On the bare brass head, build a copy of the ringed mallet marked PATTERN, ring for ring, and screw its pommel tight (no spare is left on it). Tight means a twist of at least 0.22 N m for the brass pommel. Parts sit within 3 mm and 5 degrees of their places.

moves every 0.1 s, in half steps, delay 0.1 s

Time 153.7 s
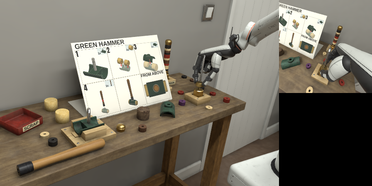C524 R576618557471592474433500574011t521543677i522587678m510564589r486561579l469559572e636517460

R501508498
R501508498
R501508498t503515496i502486496
R501506498
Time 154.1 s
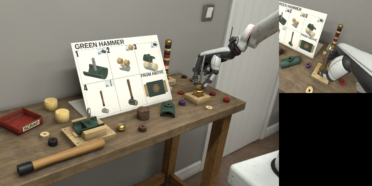C524 R576620557471592474433500574011t521543677i522587678m510564589r486561579l469559572e636517461

R500504500
R500504500
hold
R501502498
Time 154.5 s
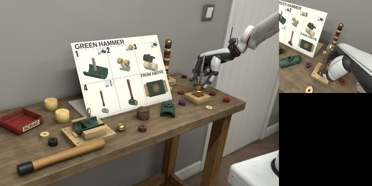C524 R576622557471592474433500574012t522543677i522587678m510564589r486561579l469559572e636517462

R501502498
R500504500
hold
R501502498
